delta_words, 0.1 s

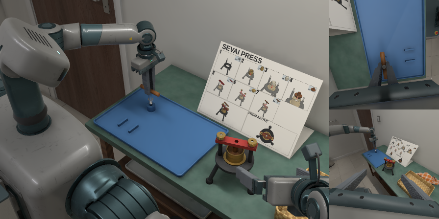R 203 712 613, -17 58 80, 98 16 9, 128. L -102 1026 1335, 0 100 0, -66 0 -75, 15. Base. Camera 1133, -3 65 76, 100 4 0

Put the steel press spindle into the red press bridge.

R right 0 L up 22 tipaway 0 close 7 B500500500
